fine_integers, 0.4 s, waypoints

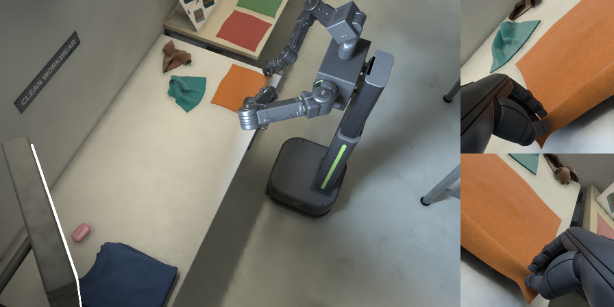R 399 -131 847, -5 0 -100, 100 0 -5, 1, tips 13 32 103, 16 46 105, 4 46 105, -11 40 103, -23 42 92. L 404 117 847, -5 0 -100, -100 0 5, 2, tips 14 -33 103, 18 -48 105, 3 -47 105, -11 -42 102, -24 -43 92. Base. Camera 50 1347 2641, 17 -46 -87, -92 -39 3
39870,-13054,84676,-21918,-22014,567,141,1281,3230,10346,1637,4650,10542,363,4612,10478,-1087,4008,10268,-2349,4165,9210,40385,11694,84746,21957,-21948,-621,153,1365,-3303,10325,1762,-4770,10530,333,-4662,10496,-1090,-4159,10221,-2350,-4258,9201,0,0,0

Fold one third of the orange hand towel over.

43980,-12964,85891,-21076,-21155,2221,0,1453,5046,9542,1655,3506,10128,377,4035,10240,-1085,3992,10262,-2339,4249,9209,44409,11642,85989,21104,-21115,-2314,0,1465,-4966,9600,1685,-3580,10041,367,-4128,10254,-1073,-4155,10180,-2347,-4255,9201,-5,-8,0
